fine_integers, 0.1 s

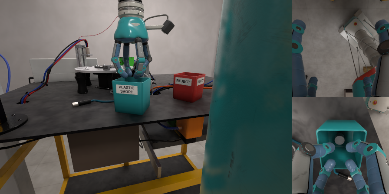R 334 -381 101, 0 0 -100, 51 86 0, 29, tips 0 -21 123, 21 0 123, 0 21 123, -21 0 123. L 419 -7 248, 0 0 -100, 0 -100 0, 126, tips 0 73 123, 73 0 123, 0 -73 123, -73 0 123. Camera 123 -81 149, 48 -83 -30, -87 -50 0
33424,-38073,10099,-8336,-30250,-16,2906,0,-2108,12269,2135,0,12304,0,2138,12276,-2131,0,12290,41901,-738,24802,31409,14,-10,12610,0,7273,12311,7281,0,12307,0,-7280,12308,-7281,0,12307

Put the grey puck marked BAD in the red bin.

33461,-38054,11128,-8338,-30288,-87,2923,0,-2036,12267,2146,0,12300,0,2073,12272,-2144,0,12287,41918,-746,24796,31409,13,3,12610,0,7273,12311,7282,0,12307,0,-7280,12308,-7281,0,12307
